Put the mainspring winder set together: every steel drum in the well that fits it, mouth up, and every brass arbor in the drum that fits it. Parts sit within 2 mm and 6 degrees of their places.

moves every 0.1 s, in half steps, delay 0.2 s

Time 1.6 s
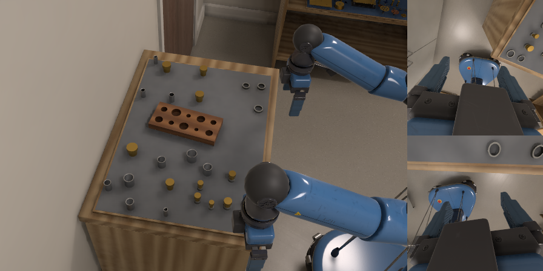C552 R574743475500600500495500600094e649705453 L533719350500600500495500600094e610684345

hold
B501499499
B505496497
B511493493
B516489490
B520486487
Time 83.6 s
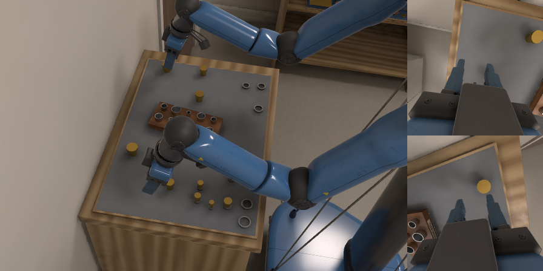C552 R482752527477597507529501596043e571713503 L476744403466594505516500599041e567724388

R497504504
hold
hold
hold
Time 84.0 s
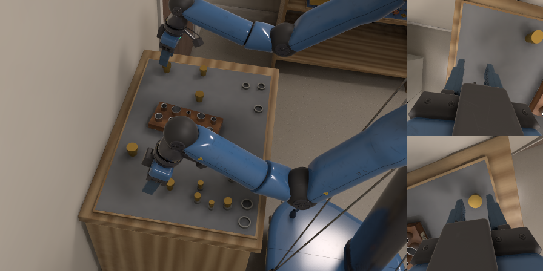C552 R479755532477597507531501595043e568710506 L476744403466594505516500599041e567724388

hold
R499514498
R499526498
R499528498503500501500
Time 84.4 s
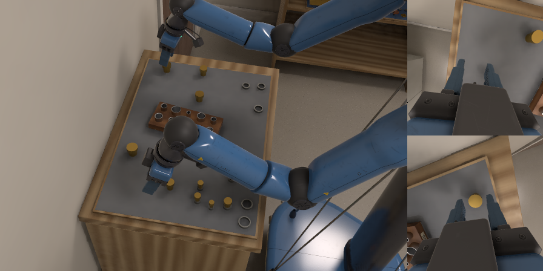C552 R479755532477597507531501595043e568710506 L476744403466594505516500599041e567723388

R502524499
R502514499500500500500
hold
hold
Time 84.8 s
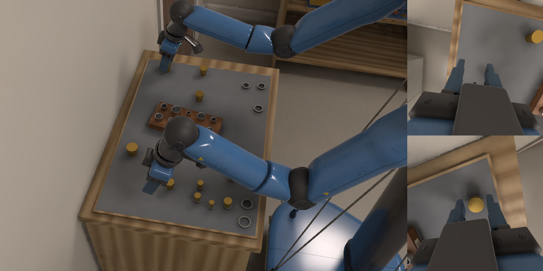C552 R479762532477597508531500595043e569711505 L476744403466594505516500599041e567723388

R500500500500500500479
hold
hold
hold
hold
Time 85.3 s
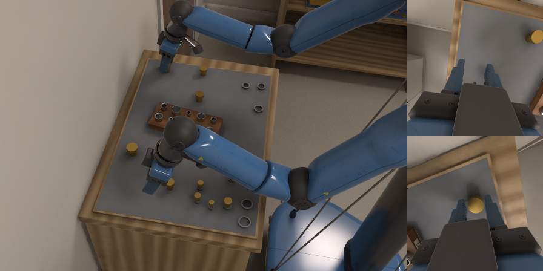C552 R479762532477597508531500595030e569710505 L476744403466594505516500599041e567723388

hold
R502496499
R501476497500500500490
R503452492
R510440466501500502500
R517442438502500504500
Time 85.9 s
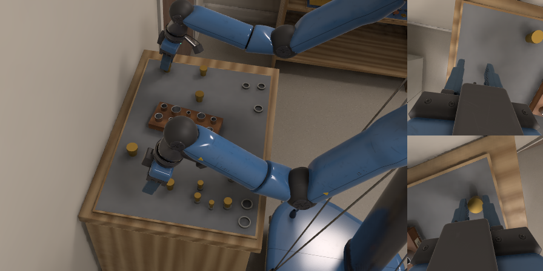C552 R479760532477597508531500595029e569710505 L476744403466594505516500599041e567724388

R523460415502500504500
R527480400502500504500
R527494396500500504500
R527498396500500504500
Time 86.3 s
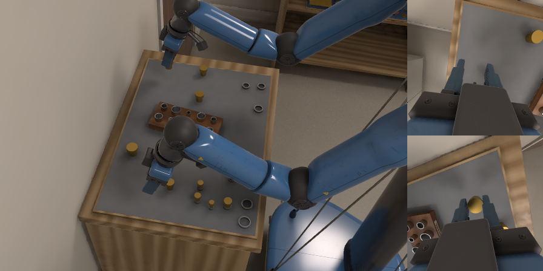C552 R482748520475596509531500595029e572714499 L476744403466594505516500599041e567723388

R527500396500500504500
R527500396502500504500
R527498396502500504500
R528498397500500504500
